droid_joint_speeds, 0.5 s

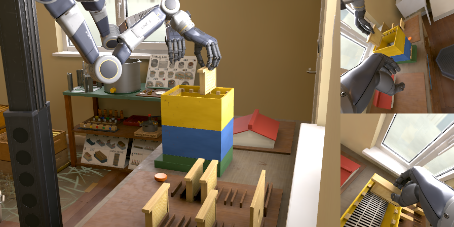R joints -23 35 -10 88 -22 -91 43, 558 -16 371, 10 4 -99, 96 -26 8, 15, tips 15 31 124, 21 62 125, 4 61 125, -12 60 122, -28 58 109. L joints 77 47 -63 93 82 -101 -70, 401 315 348, 0 -1 -100, -23 97 -1, 33, tips 15 -23 125, 21 -71 125, 4 -71 125, -12 -71 121, -27 -73 109. Torso joints 844. Base. Camera 557 -1384 605, -9 95 -28, 100 9 -2

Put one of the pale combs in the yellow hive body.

[0.01, -0.13, -0.01, -0.07, 0.01, 0.20, 0.03, 0.99, 0.000, 0.000, 0.000, 0.000, 0.000, 0.000, 0.001, 0.004, 0.003, -0.001, -0.002, -0.002, 0.000, 0.000, 0.000, 0.00, 0.00, 0.00, 0.00, 0.00, 0.00, 0.00, 0.66, 0.000, 0.000, 0.000, 0.000, 0.000, 0.000, 0.000, 0.000, 0.000, 0.000, 0.000, 0.000, 0.000, 0.000, 0.000, 0.000, 0.000, 0.000, 0.000]
